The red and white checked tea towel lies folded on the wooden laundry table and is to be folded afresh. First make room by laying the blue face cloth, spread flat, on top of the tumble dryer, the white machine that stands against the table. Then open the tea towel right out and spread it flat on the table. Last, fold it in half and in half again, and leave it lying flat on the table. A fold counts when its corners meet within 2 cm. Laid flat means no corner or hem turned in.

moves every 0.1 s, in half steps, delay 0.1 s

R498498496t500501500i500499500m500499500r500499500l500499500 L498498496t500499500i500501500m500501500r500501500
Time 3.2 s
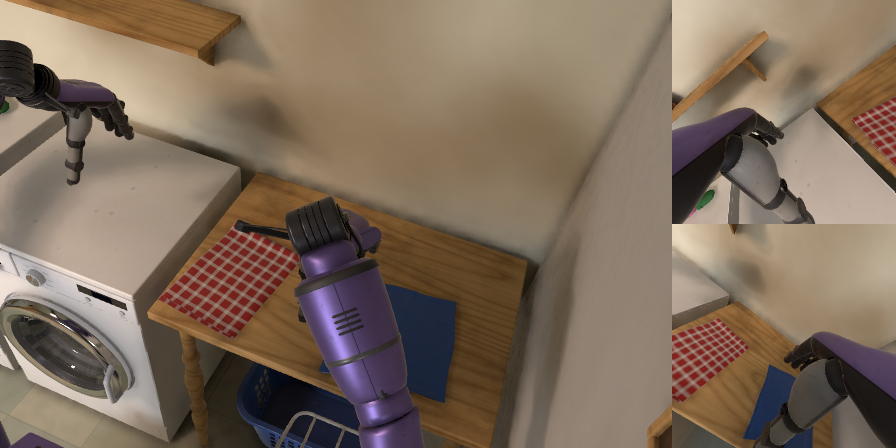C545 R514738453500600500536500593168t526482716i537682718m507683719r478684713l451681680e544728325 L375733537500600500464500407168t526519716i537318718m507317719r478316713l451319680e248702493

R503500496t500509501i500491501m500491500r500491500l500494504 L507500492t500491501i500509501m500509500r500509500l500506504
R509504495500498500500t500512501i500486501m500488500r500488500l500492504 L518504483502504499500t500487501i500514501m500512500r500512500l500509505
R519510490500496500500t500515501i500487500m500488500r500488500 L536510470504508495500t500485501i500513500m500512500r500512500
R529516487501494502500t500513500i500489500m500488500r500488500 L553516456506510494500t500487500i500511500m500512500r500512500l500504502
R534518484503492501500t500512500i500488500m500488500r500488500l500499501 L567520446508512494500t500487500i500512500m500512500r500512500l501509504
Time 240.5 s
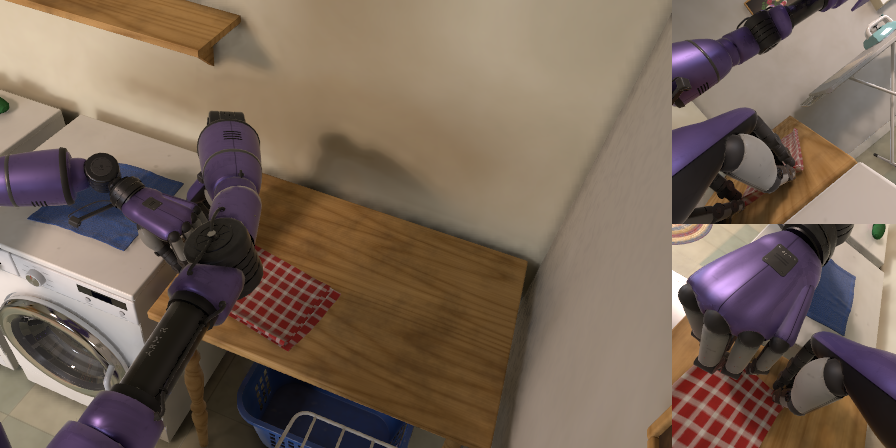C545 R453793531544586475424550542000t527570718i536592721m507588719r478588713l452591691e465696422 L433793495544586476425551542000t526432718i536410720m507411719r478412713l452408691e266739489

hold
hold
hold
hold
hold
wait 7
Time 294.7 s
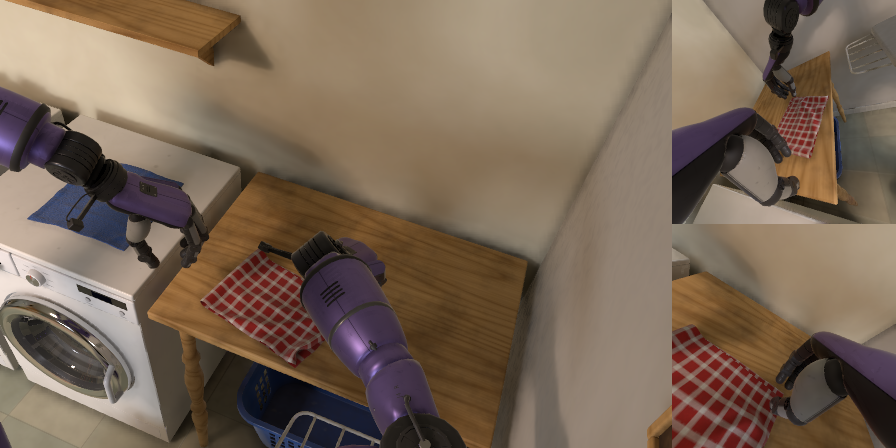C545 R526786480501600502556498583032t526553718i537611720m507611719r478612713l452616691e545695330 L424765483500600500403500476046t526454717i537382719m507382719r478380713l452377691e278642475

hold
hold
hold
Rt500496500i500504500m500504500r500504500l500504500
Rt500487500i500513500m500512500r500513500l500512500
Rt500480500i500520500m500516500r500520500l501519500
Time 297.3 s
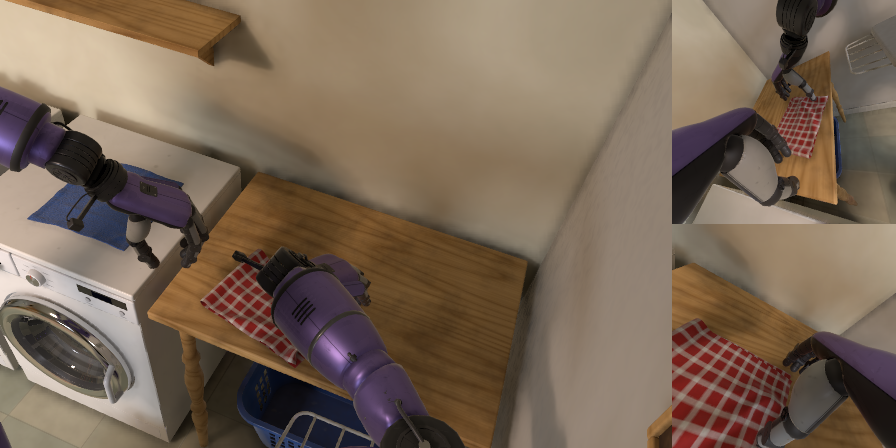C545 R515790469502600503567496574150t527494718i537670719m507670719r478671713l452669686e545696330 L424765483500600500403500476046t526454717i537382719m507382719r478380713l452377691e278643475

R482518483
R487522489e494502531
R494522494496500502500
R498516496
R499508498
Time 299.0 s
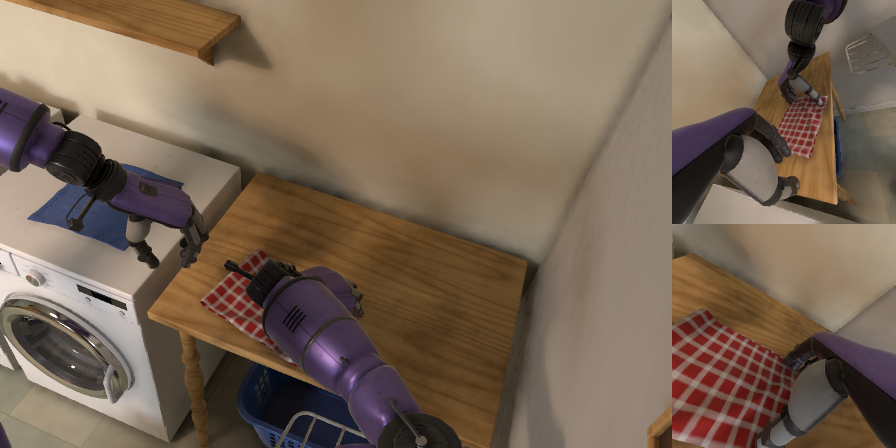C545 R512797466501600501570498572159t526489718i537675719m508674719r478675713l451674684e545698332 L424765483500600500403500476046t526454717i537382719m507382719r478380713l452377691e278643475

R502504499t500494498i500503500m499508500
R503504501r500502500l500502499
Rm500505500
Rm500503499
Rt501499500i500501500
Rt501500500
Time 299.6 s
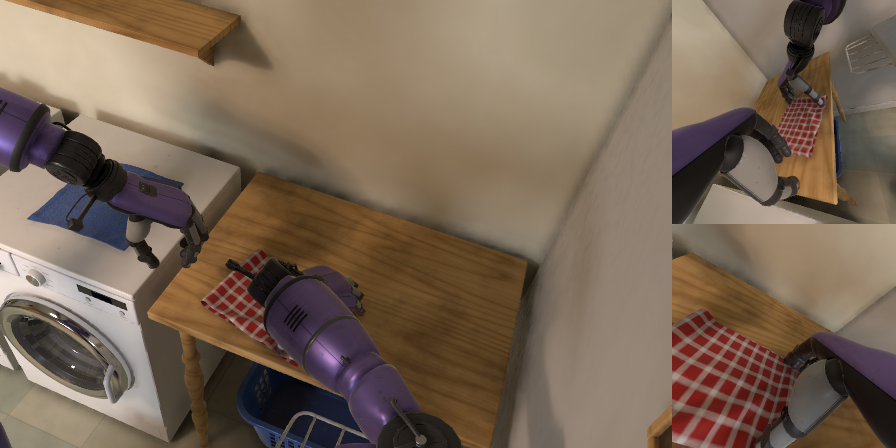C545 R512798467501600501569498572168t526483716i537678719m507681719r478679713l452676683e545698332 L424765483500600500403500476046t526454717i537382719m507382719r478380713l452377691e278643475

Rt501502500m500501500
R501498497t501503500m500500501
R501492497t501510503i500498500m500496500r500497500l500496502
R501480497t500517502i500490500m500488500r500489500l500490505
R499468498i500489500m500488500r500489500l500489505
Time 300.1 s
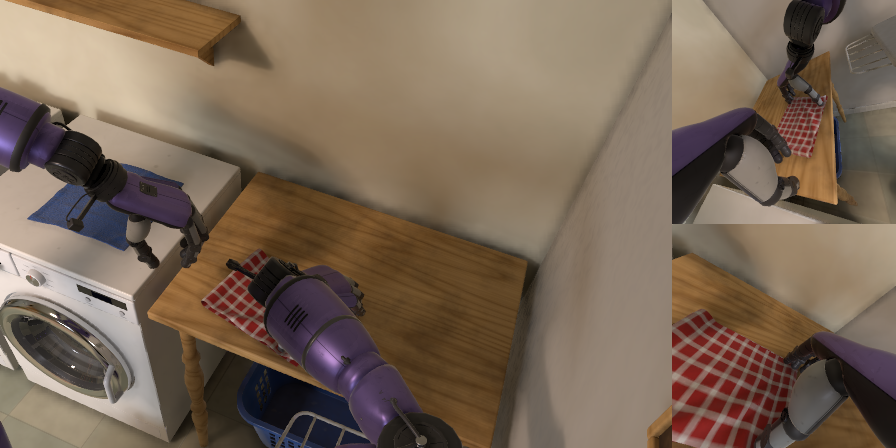C545 R512797466501600501569498572166t527487717i537678720m507680719r478679713l452674684e545698332 L424765483500600500403500476046t526454717i537382719m507382719r478380713l452377691e278643475

R498452496i500490499m500487500r500489500l500489504
R498446496497498499500t500508499i500489500m500488500r500489500l500489503e497480515
R504454495497490499500t500510499i500489500m500488500r500489500l500487501e497482506
R509470495500480500500t500510500i500488500m500488500r500489500l499492499e502496490
R515488490500472500500t500511500i500489500m500488500r500488500e505506475
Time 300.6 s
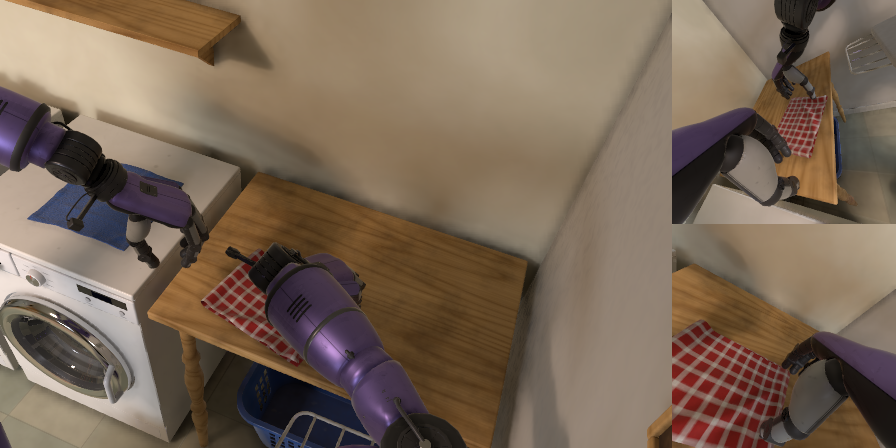C545 R513785466502600501567498574124t527508718i537658720m507659719r478659713l453650693e545694329 L424765483500600500403500476046t526454717i537382719m507382719r478380713l452377691e278642475

R518494488500468500500t500511500i500488500m500488500r500488500l499491499
R518496488501468502500t500510500i500488500m500488500r500488500l500488500
R518496488501468502500t500510500i500488500m500488500r500488500l500488500
R520496487501468502500t500510500i500488500m500488500r500488500l500494500
R518496488504468503500t500509500i500488500m500488500r500488500l500496500
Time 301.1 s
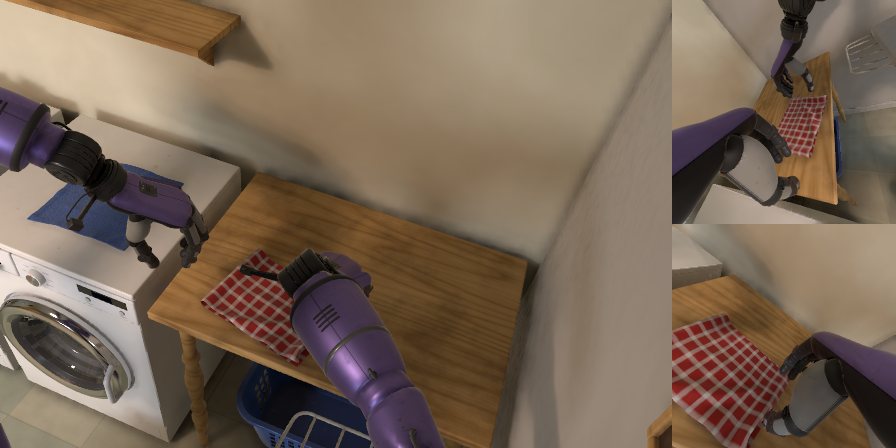C545 R517784464502600499541500591088t526524718i537639719m507639719r478639713l452633691e547695317 L424765483500600500403500476046t526454717i537382719m507382719r478380713l452377691e278642475

R518496488504468503500t500509500i500495500m500495500r500495500
R518496488503468501500t500508500i500495500m500495500r500495500
R521494489503470501500t500503500i500497500m500496500e499502498
R518496488503470501500t500499500i500499500m500499500e500500504 Le509526513
R518496488503470501500t500508498i500495499m500498499
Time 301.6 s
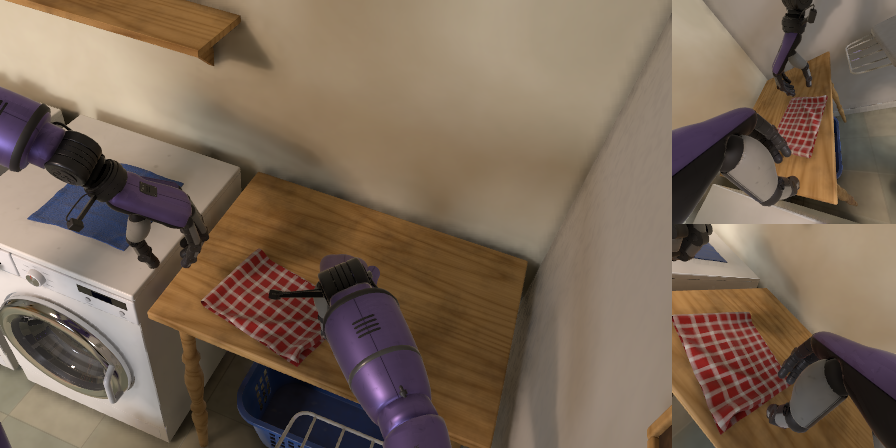C545 R522783461501600499508501600063t527537718i537626719m507626719r478627713l452629691e547697307 L424765483500600500403500476046t526454717i537382719m507382719r478380713l452377691e279642475

R518498488501470502500t500502500i500499500m500499500
R519496490501468502500t500505500i500497500m500498500
R518496488501468502500t500497501i500502501m500500501
R518496488500470500500i500501500 L498498496
R518498488498470501500
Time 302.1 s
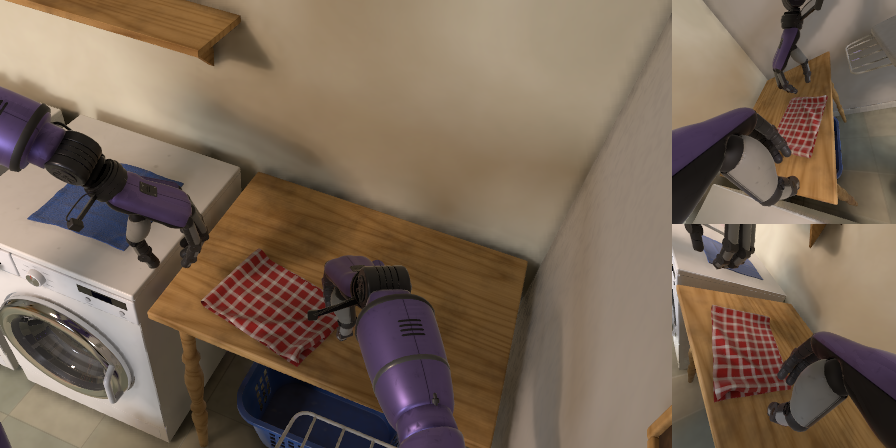C545 R527783459501600501475500597057t527541717i537624719m507625719r478626713l452629691e548698304 L424765483500600500403500476046t526454717i537382719m507382719r478380713l452377691e279642474

R519498490498470501500
R519498490498470501500e499502553
R517498489498470501500e498500556
R515496490497470499500
R513500491496476500500
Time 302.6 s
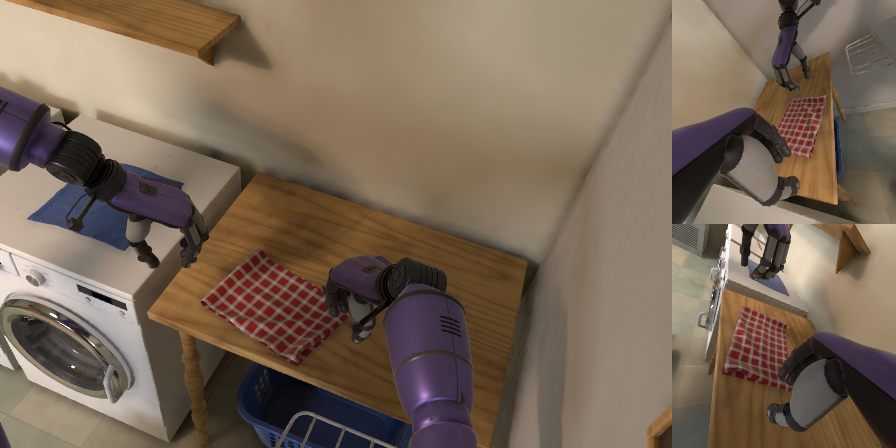C545 R533782457500600501446499584060t526539718i537625719m507625720r478626713l452629691e548699308 L424765483500600500403500476046t526454717i537382719m507382719r478380713l452377691e279641474

R508500494496484500500
R502500495497492499500
hold
hold
hold
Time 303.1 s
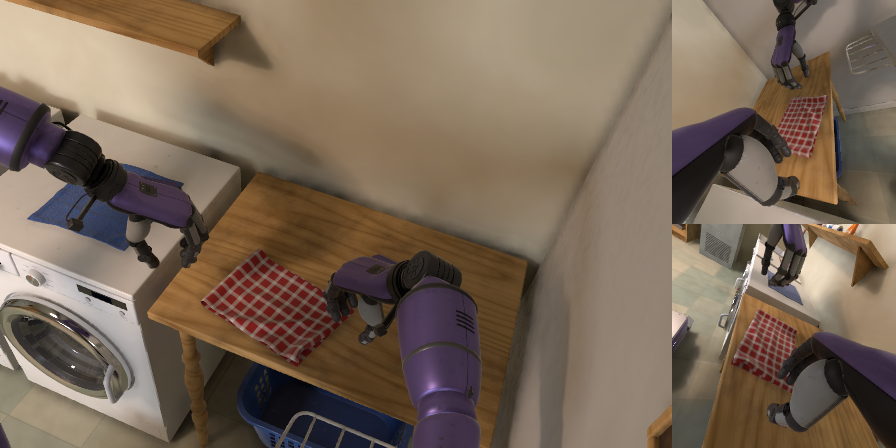C545 R535782455500600500434500575060t526539718i537625719m507625720r478626713l452629691e547700313 L424765483500600500403500476046t526454717i537382719m507382719r478380713l452377691e279642474

R533488507500506500500
R566474517500510500500
R579468521500512500500
R577474520500512500500e494492565
R576474519499510498500e491490568
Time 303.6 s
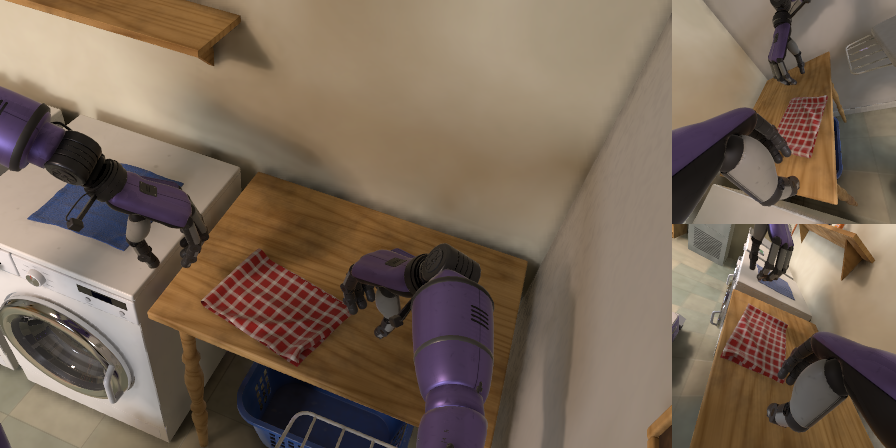C545 R546778459500600500439500579060t527539718i537625719m507625720r478626713l452629691e547700316 L424765483500600500403500476046t526454717i537382719m507382719r478380713l452377691e279641474

R571472519500510496500e490494566
R542480511e491496552
hold
hold
hold
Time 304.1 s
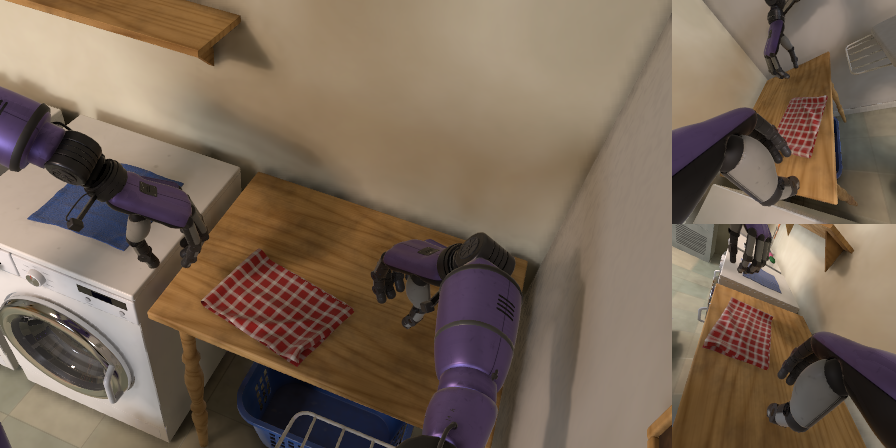C545 R561773463499600499444500583060t527539718i537625719m507625720r478626713l452629691e546697324 L424765483500600500403500476046t526454717i537382719m507382719r478380713l452377691e279642474

hold
hold
R499498498
hold
hold
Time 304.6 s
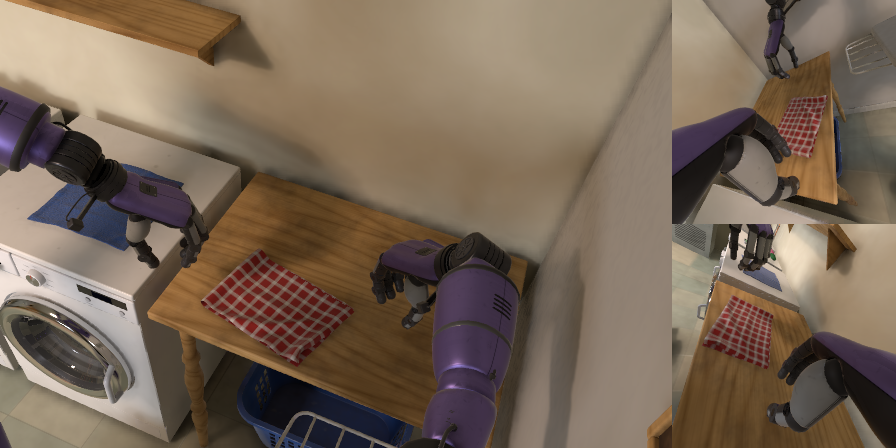C545 R561773463501600499444501583060t527539718i537625719m507625720r478626713l452629691e546697323 L424765483500600500403500476046t526454717i537382719m507382719r478380713l452377691e279642474

hold
hold
hold
hold
hold
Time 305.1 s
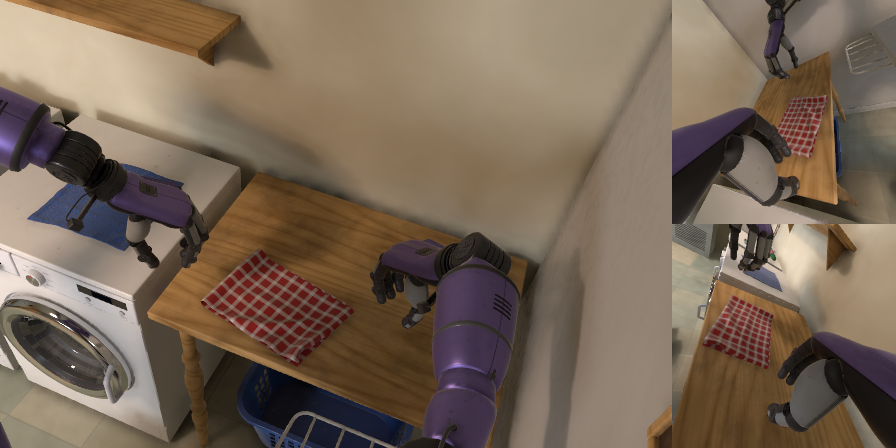C545 R561773463501600499444501583060t527539718i537625719m507625720r478626713l452629691e546697323 L424765483500600500403500476046t526454717i537382719m507382719r478380713l452377691e279642474

done
